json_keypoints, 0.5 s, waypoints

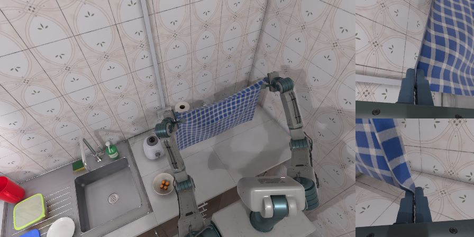R 711 -587 1337, 82 -24 -51, 53 0 85, 2. L 714 35 1339, 67 -59 -46, -57 0 -82, 2. Camera -10 277 2236, 60 -20 -77, -41 -91 -8
{"right": {"points": [612.7, -558.2, 1399.2, 705.6, -587.1, 1328.2, 717.3, -587.1, 1346.8]}, "left": {"points": [634.4, 105.7, 1393.9, 707.9, 35.2, 1329.5, 720.5, 35.3, 1347.6]}}

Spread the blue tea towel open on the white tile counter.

{"right": {"points": [608.1, -556.1, 1374.1, 700.7, -585.0, 1302.6, 713.0, -585.0, 1322.3]}, "left": {"points": [629.8, 107.7, 1368.8, 704.0, 37.2, 1305.3, 715.4, 37.3, 1321.8]}}
